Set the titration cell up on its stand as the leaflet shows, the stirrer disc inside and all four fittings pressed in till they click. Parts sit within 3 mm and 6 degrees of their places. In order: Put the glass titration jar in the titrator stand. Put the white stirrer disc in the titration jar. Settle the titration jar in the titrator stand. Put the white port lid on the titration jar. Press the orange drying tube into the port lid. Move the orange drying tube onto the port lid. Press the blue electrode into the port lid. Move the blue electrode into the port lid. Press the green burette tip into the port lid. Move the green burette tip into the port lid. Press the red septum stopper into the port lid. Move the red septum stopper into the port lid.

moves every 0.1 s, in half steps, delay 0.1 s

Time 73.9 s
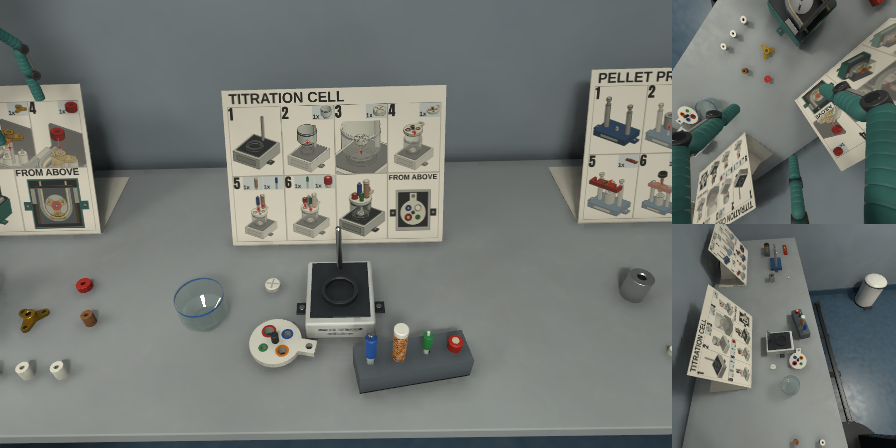C544 R369593408500600500400500500128e354502354

hold
B500497500
B500491500
B500481500
B500471500
B501462500
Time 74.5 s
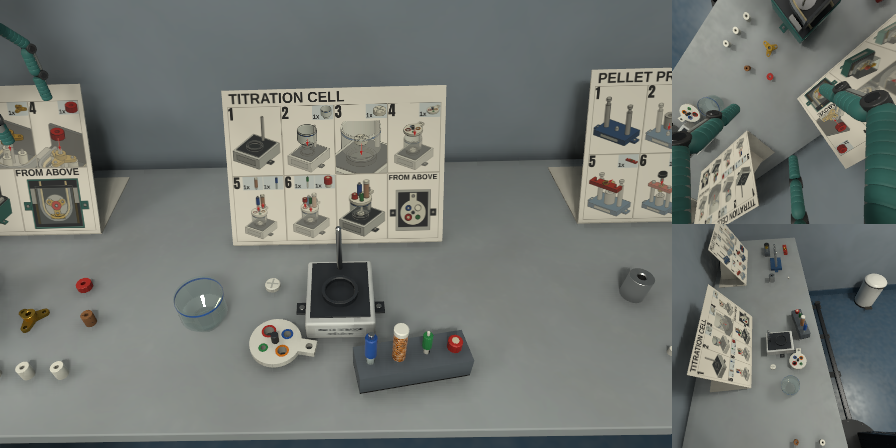C544 R374593408500600500400500500128e358502354

B501455500
B500448500
B500442501
B501438501
B501434500
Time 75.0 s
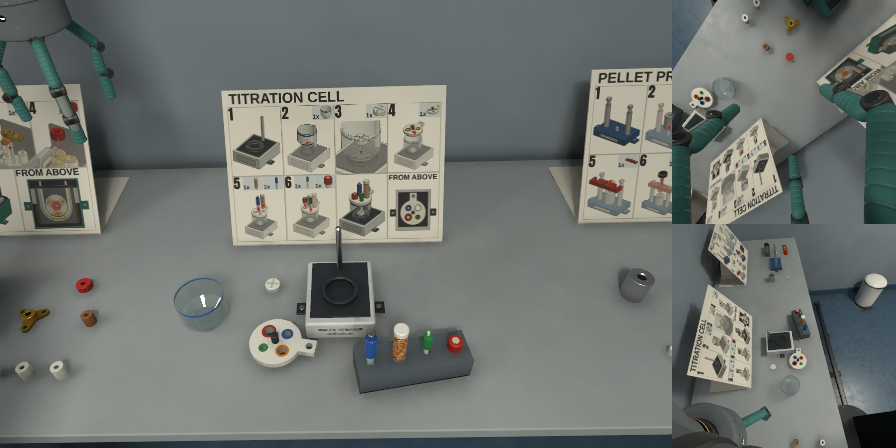C544 R402593408500600500400500500128e384502354

B500432500
B500431500
B501432500
B501434500
B500437501
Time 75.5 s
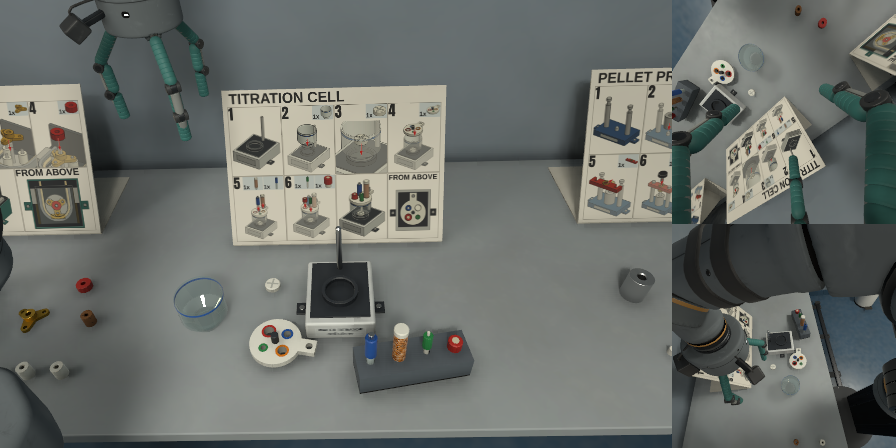C544 R439593409500600500400500500128e421502354

B500441501
B501446500
B500453500
B500461500
B501470500
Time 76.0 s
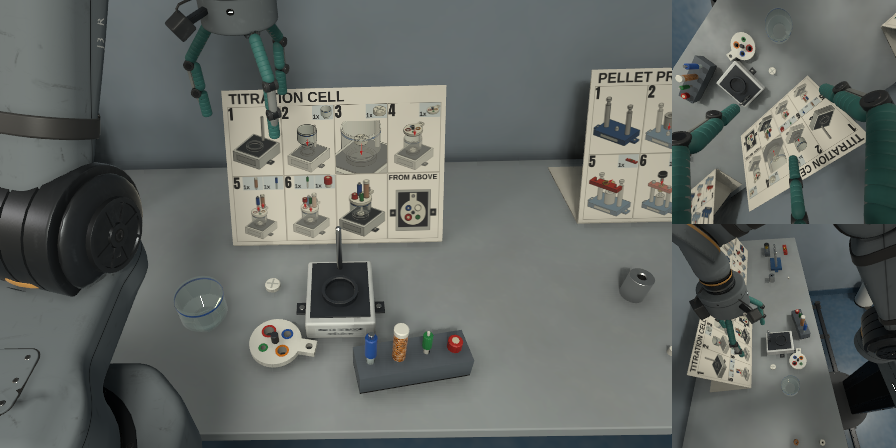C544 R469593409500600500400500500128e452502354

B500479500
B499488500
hold
hold
hold
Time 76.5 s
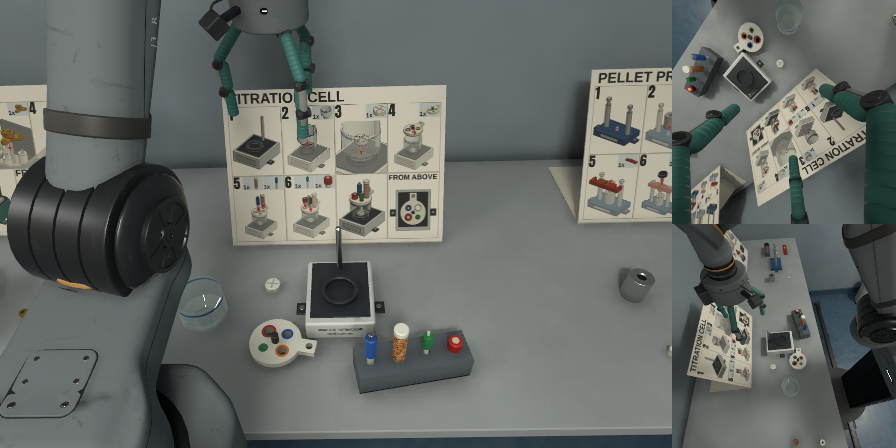C544 R477593409500600500400500500128e462502354

hold
hold
hold
hold
hold
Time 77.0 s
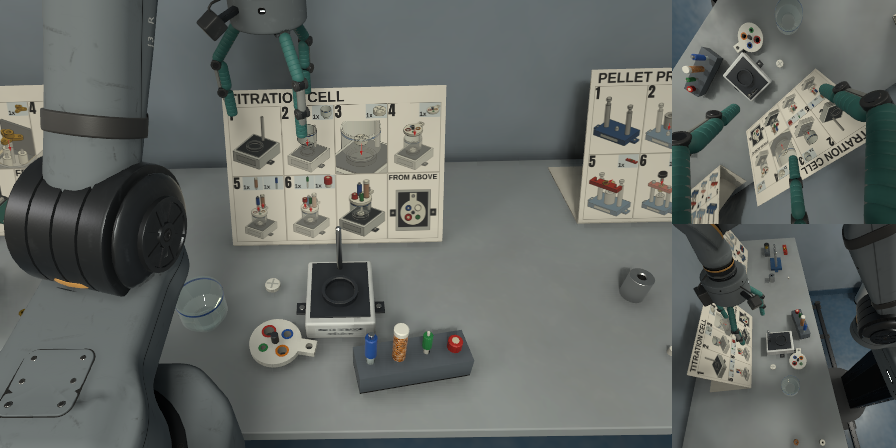C544 R476593409500600500400500500128e462502354

R495506497500502500500
R491514489500504500500
R480526480500508500500
R472538474500512500496
R461548467500514500500
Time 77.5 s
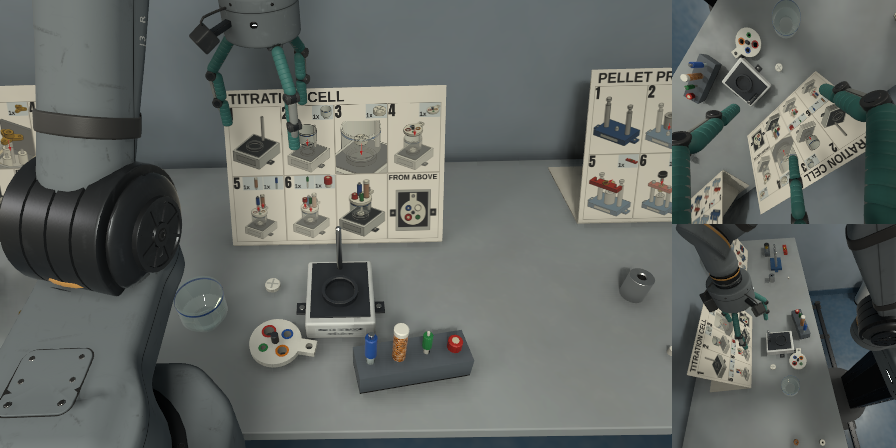C544 R473598406500600500400500505128e460502353

R459554462500516500494
R457556461500516500500
R458558464500516500500
R460558464500518500500
R460558462500518500497
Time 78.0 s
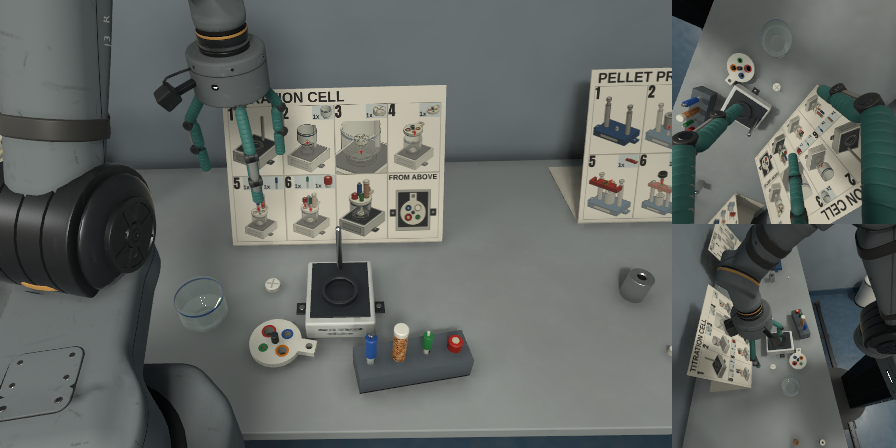C544 R462613396500600500402500520122e453501352

R459558460500516500506
R459556460500516500500
R459556462500516500500
R459558462500516500497
R457558459500518500500
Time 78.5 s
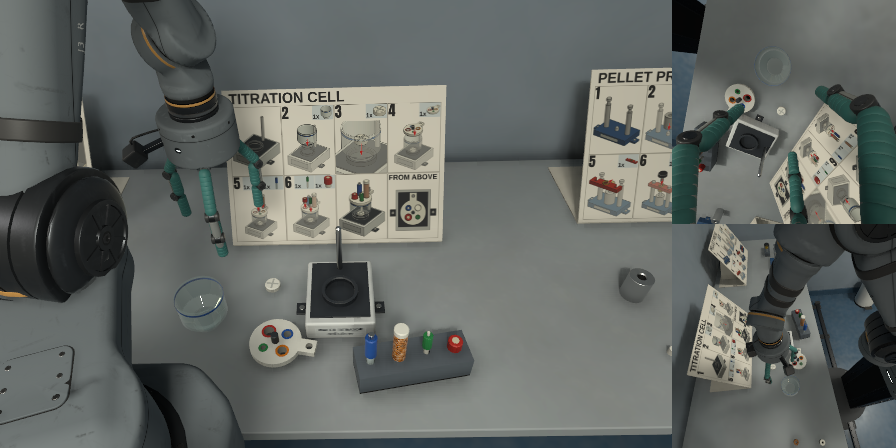C544 R451629385500600500407500536117e447504356

R457556459500516500500
R462552463500514500500
R469544469500512500500
R479530478500510500500e481522509
R487516486500506500503
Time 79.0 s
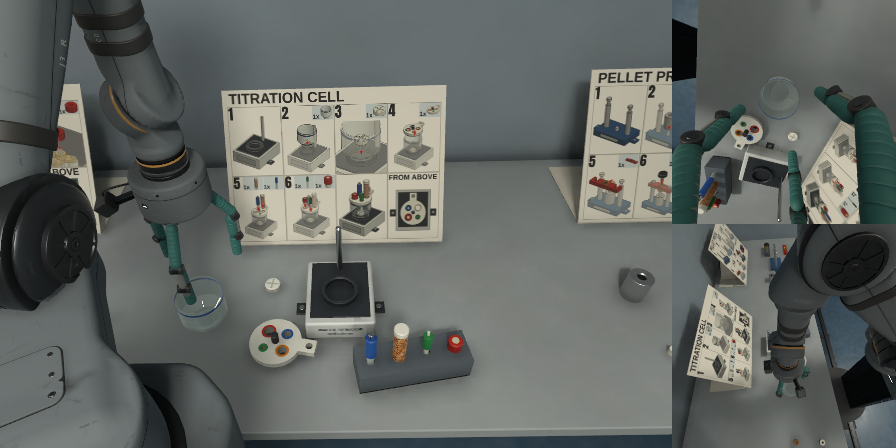C544 R441643376500600500413500549115e440511363

R494506492
R499502498500500500497
hold
hold
hold
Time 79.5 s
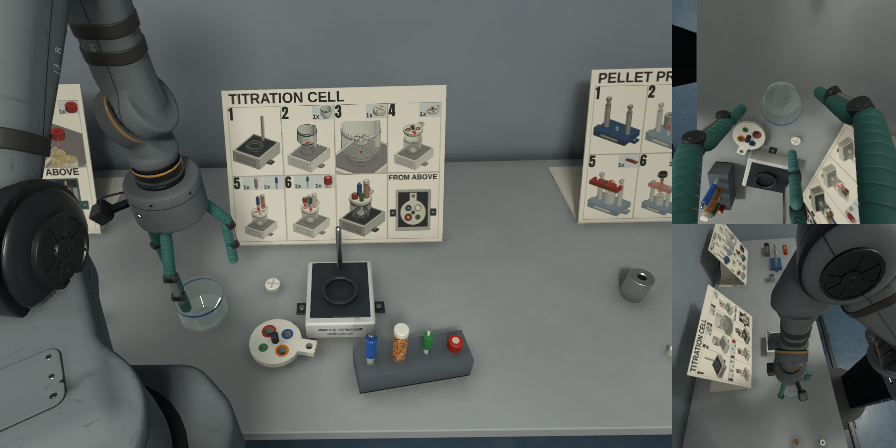C544 R440645375500600500413500550113e439513363

hold
R501504498
R501510498500500500496
R501520498
R499528498500500500493
R499536498
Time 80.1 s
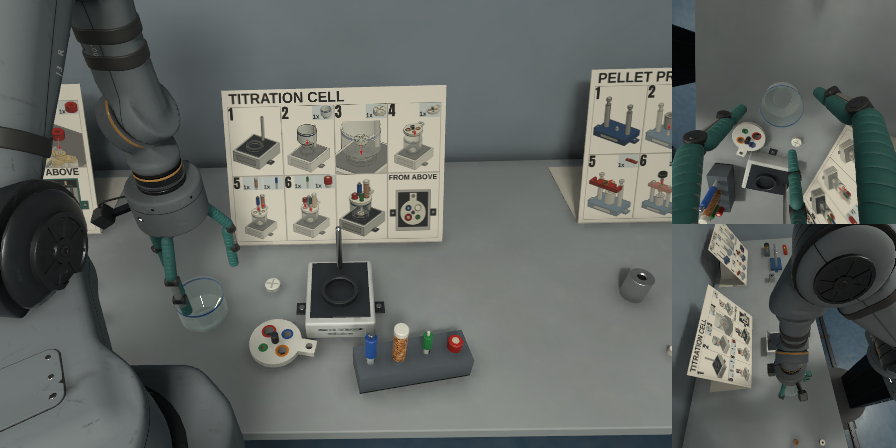C544 R440647374500600500413500550110e439515365

R499542498500500500497
R501544498
R501544496500500500497
R501540496
R499532498
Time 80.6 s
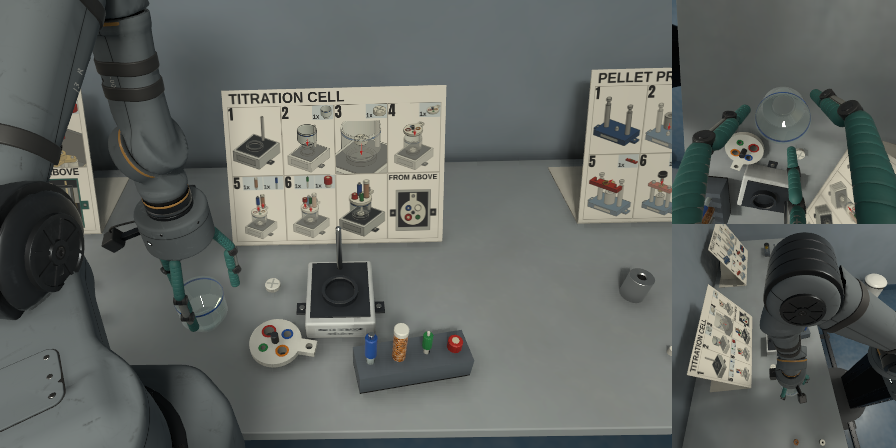C544 R440658373500600500413500550101e440526373

R498522499
R498514499
R500506500
hold
hold
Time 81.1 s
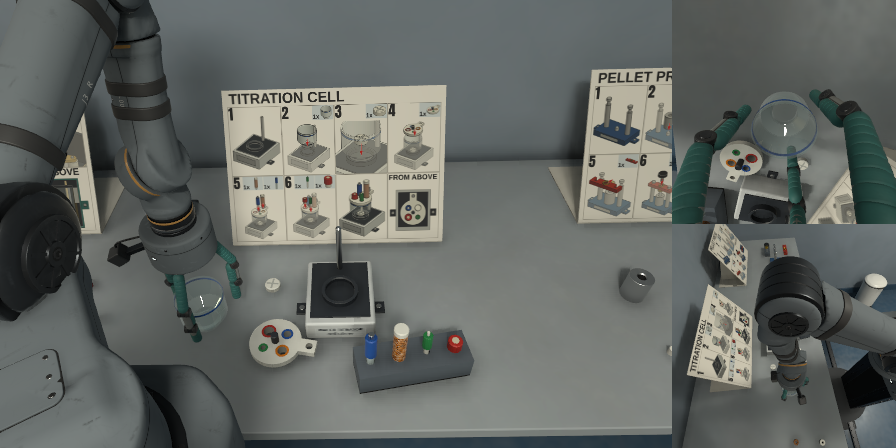C544 R440664373500600500414500550100e440531376

R500500500500500500473
hold
hold
hold
hold
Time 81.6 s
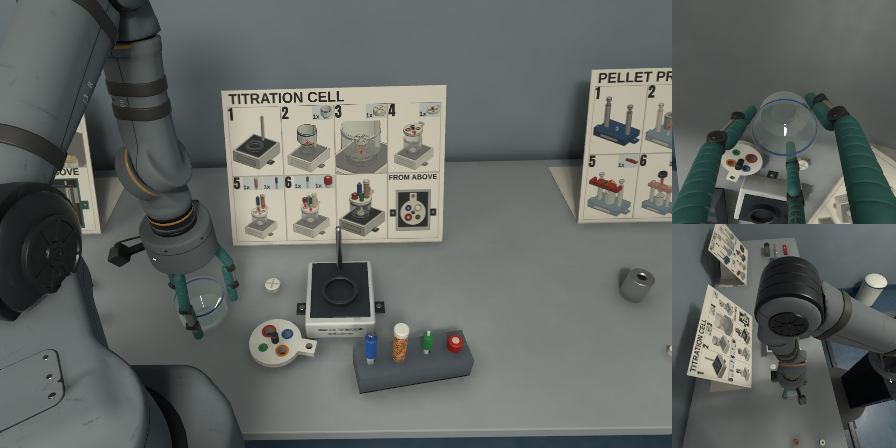C544 R440664373500600500414500550082e440531376

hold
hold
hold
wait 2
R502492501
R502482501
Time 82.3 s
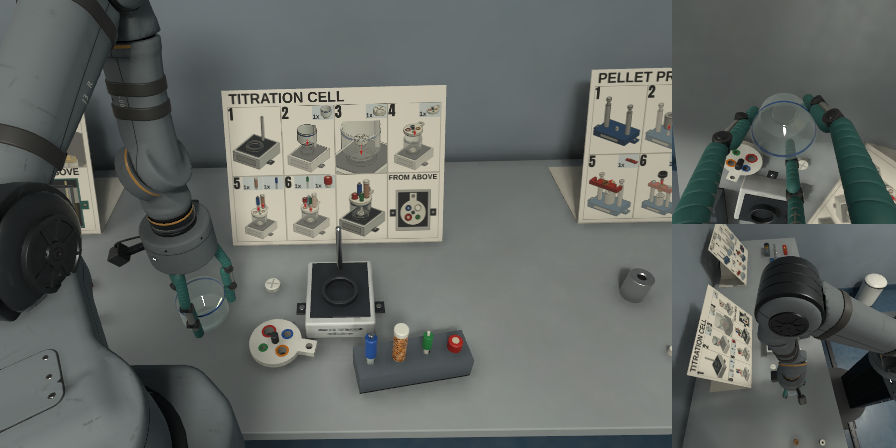C544 R440664373500600500414500550078e440531376

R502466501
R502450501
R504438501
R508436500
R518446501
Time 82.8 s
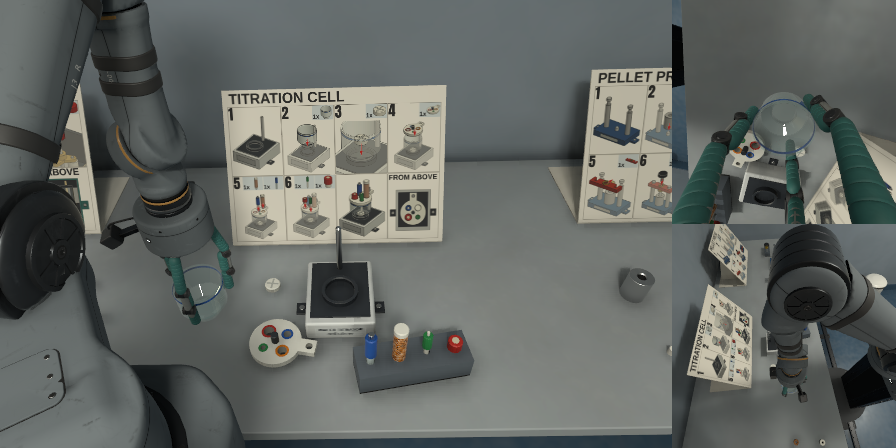C544 R440653373500600500414500550080e440521370

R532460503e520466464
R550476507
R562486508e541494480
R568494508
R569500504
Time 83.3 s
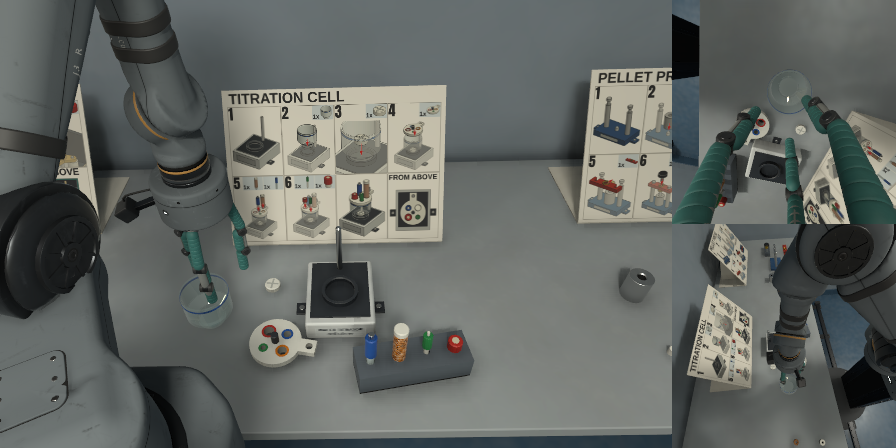C544 R451643375500600500413500550073e447512361

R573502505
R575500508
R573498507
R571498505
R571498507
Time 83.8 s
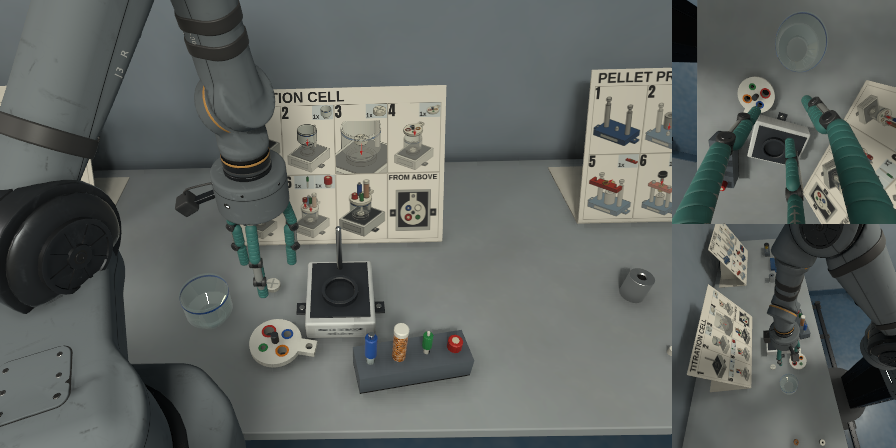C544 R472643376499600500413500550073e465513361

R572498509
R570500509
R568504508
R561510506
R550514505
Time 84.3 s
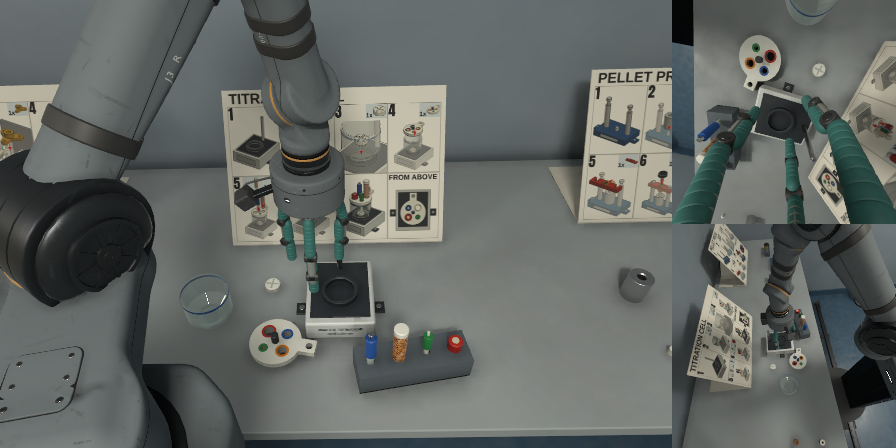C544 R491643378499600500413500550073e479516360

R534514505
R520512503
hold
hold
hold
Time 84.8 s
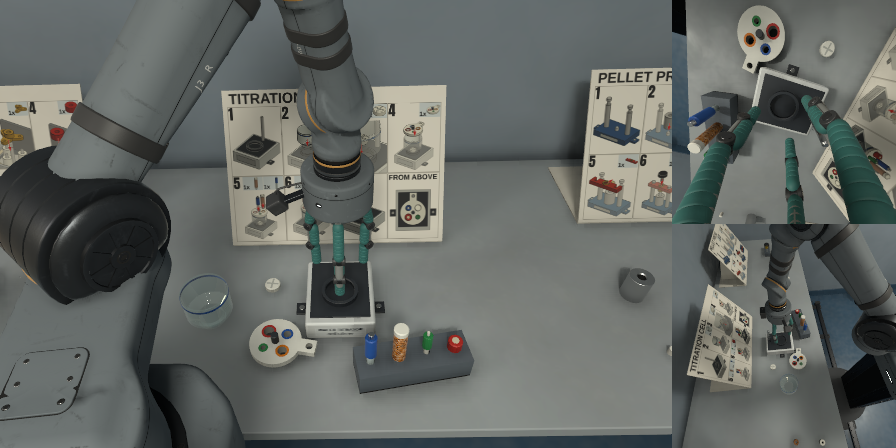C544 R498646379500600499413500550073e483518361

R494500498
R484498498
R466498495
R450496493
R438496492
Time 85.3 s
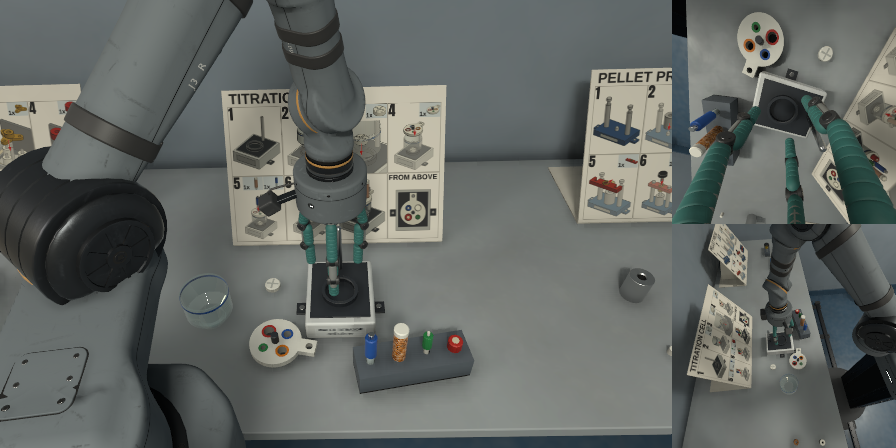C544 R494646379500600500414500550073e480517361

R432494492500500500535
R425496492e441492496
R424498492
R424500492
R425504492
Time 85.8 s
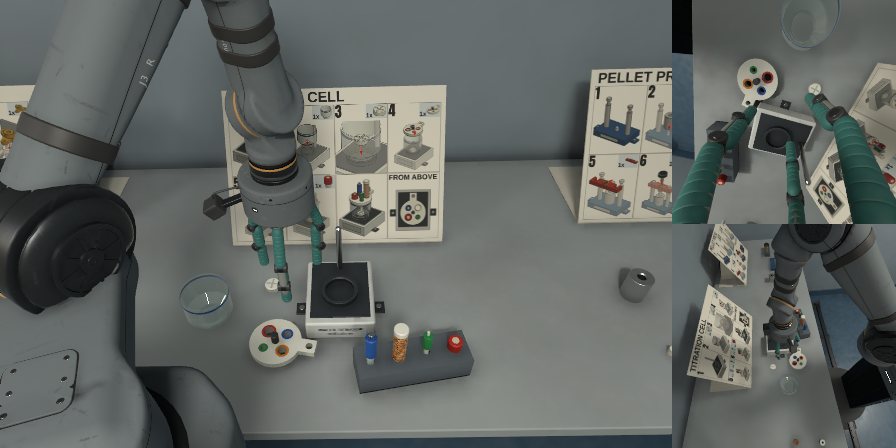C544 R473645376500600500414500550093e463515361

R427506493
R429504493
R429502493e439502494
R431502494
R433504494e441504488
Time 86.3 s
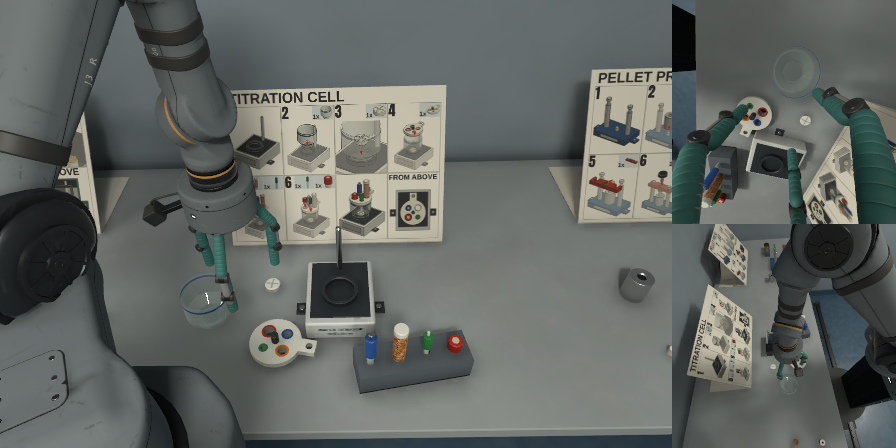C544 R455646374500600500414500550108e450515361

R443506495
R460504495
R476500498
hold
hold
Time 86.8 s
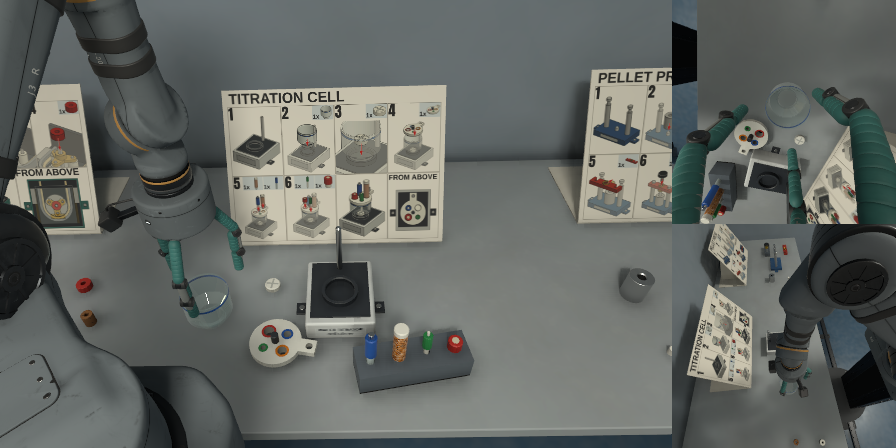C544 R442647373500600500414500550108e439516359

hold
R498506501500500500489
R497512503
R495522505
R495532505
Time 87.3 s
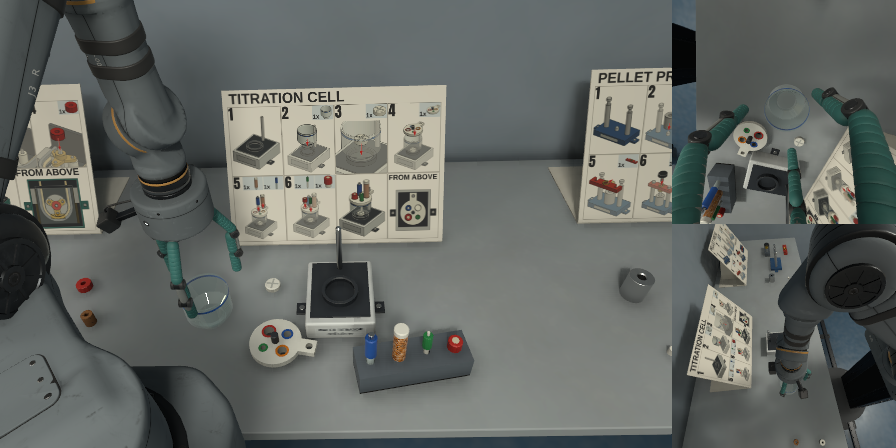C544 R442648373500600500414500550104e438517360

R495542505
R497546503
R497544503
R499538502
R500526500
